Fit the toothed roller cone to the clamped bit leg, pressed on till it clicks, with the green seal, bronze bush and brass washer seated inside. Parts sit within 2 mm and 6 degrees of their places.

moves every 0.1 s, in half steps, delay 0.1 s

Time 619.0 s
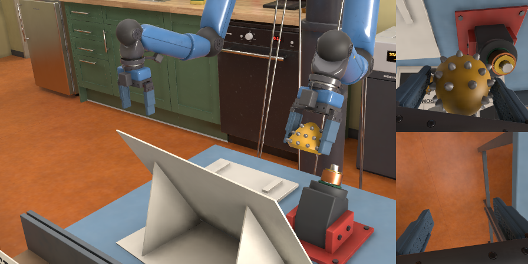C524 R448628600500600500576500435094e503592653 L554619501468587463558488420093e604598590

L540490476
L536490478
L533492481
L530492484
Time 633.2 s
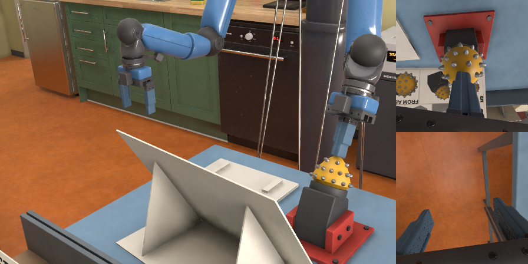C524 R448628601500600500576500435094e503592653 L568619491467586462559487420000e607597585

L494522489
L493526488
L493528488
L491530486
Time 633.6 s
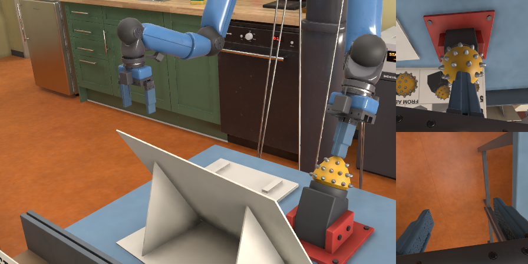C524 R448627601500600500576500435094e503592653 L568619491467586461559487420000e607597585

L491532486
hold
hold
L494526489
L495518491
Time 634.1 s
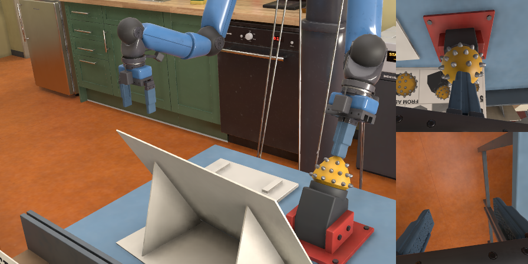C524 R448627601500600500576500435094e503592653 L568619491467586461559486420000e607597585

L499508496
L502496499502500499514
L506482504
L511470511498500501540
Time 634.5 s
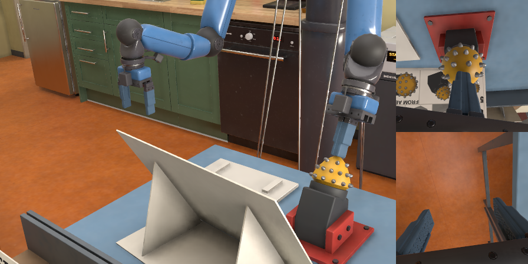C524 R448628600500600500576500435094e503592653 L568619491468587463558487420000e607598585

L515464516
L513464518500500500540
L512466515502500499528
L511470513500500500532
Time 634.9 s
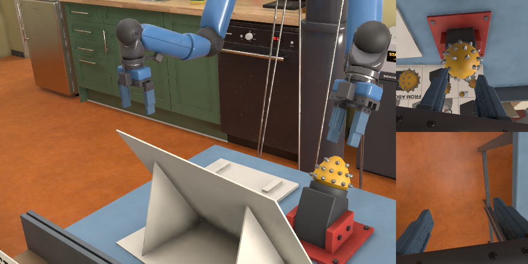C524 R448628600500600500576500435094e503592653 L571612494467587462558487420051e607598585

L511474511
L509478512500500500516
L508480510
L507484506
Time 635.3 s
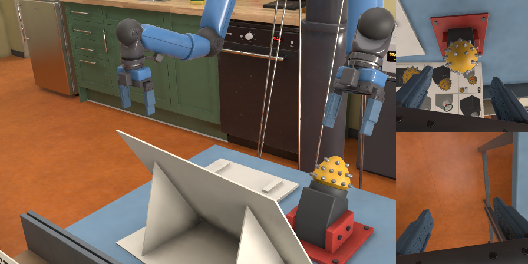C524 R448628600500600500576500435094e503592653 L573606497467586462558487420094e608598585

L503492503
hold
hold
L500500500
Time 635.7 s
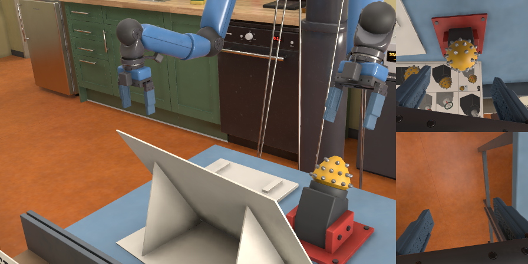C524 R448628600500600500576500435094e503592653 L574604498467587462558487420094e608597585

hold
hold
hold
hold
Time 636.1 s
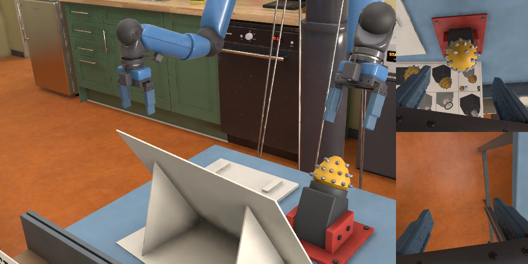C524 R448628600500600500576500435094e503592653 L574604498467587462558487420094e608597585

hold
hold
hold
hold
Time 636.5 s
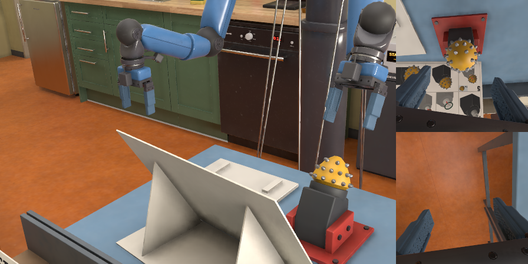C524 R448628600500600500576500435094e503592653 L574604498467587462558487420094e608597585

done
